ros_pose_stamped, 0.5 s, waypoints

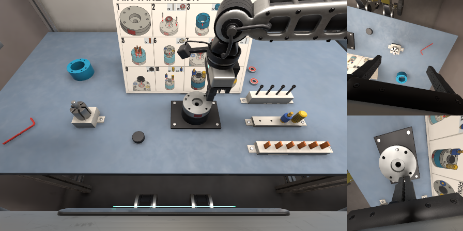R 402 -106 90, 0 0 -100, 100 0 0, 3. L 323 332 303, 0 0 -100, 0 100 0, 110. Base. Head 0 57. Camera 109 0 437, 54 0 -84, 0 -100 0
right_pose: {position: {x: 0.4018, y: -0.1055, z: 0.0899}, orientation: {x: 0.708, y: 0.706, z: 0.002, w: 0.001}}
right_gripper: {position: 0.0034}
left_pose: {position: {x: 0.3235, y: 0.3316, z: 0.3033}, orientation: {x: -0.001, y: 1.000, z: 0.000, w: 0.000}}
left_gripper: {position: 0.1100}
base: {forward: 0.0000, left: 0.0000, turn_left: 0.000}
head: {pan: 0.000, tilt: 1.000}

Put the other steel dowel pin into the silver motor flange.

right_pose: {position: {x: 0.4018, y: -0.1056, z: 0.0793}, orientation: {x: 0.709, y: 0.705, z: 0.001, w: 0.000}}
right_gripper: {position: 0.0004}
left_pose: {position: {x: 0.3241, y: 0.3315, z: 0.3032}, orientation: {x: -0.001, y: 1.000, z: 0.000, w: 0.000}}
base: {forward: -0.0002, left: 0.0000, turn_left: 0.000}
head: {pan: 0.000, tilt: 0.998}
